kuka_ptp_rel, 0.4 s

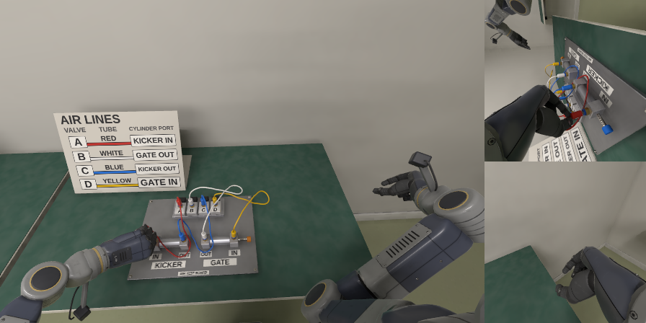R joints -4 21 55 119 10 -90 16, 442 -404 213, 47 33 -82, 57 -82 0, 14, tips 15 27 125, 15 67 126, 6 44 74, -10 40 66, -21 39 60. L joints -58 -51 57 110 99 -40 -137, 389 251 97, 79 -1 -61, 0 100 -1, 0, tips 16 -38 124, 17 -53 125, 7 -44 65, -10 -41 58, -21 -40 52. Torso joints 686. Base. Camera 110 -4 696, 68 -3 -74, -5 -100 0

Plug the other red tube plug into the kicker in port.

R: GRIP(13.7)
L: PTP_REL {A1 0.50, A2 0.64, A3 -0.74, A4 -0.74, A5 0.01, A6 0.05, A7 -1.13}
L: SET_thumb({thumb_x -1.1, thumb_y 4.3, thumb_z 1.3})
L: SET_index({index_x -1.2, index_y -4.3, index_z 1.2})
L: SET_middle({middle_x 0.0, middle_y -1.1, middle_z 1.2})
L: SET_little({little_x -0.6, little_y -0.7, little_z 0.5})
